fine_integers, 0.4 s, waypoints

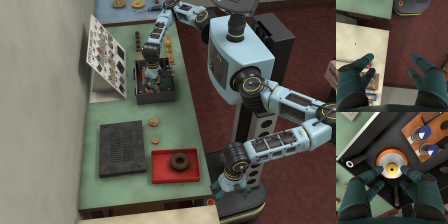R 333 -248 892, 0 0 -100, -74 -67 0, 34, tips 18 -25 131, 19 25 131, -19 25 131, -19 -25 131. L 246 480 1001, 0 0 -100, -100 2 0, 76, tips 19 46 131, 19 -46 131, -19 -46 131, -19 46 132. Base. Camera 561 986 2030, -16 -67 -73, -96 27 -4
33294,-24753,89212,28709,-12706,28,3437,1817,-2534,13125,1857,2523,13077,-1857,2517,13072,-1857,-2515,13080,24629,47962,100062,-21937,22464,48,7573,1880,4619,13110,1857,-4574,13112,-1857,-4635,13093,-1857,4564,13152,0,0,0

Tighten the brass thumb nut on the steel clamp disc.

33233,-24782,89176,28895,-12256,19,2887,1817,-2034,13125,1857,2123,13077,-1857,2117,13072,-1857,-2115,13080,24646,47967,100058,-21934,22460,45,7539,1879,4569,13047,1857,-4585,13108,-1857,-4620,13046,-1857,4570,13187,-2,-7,0
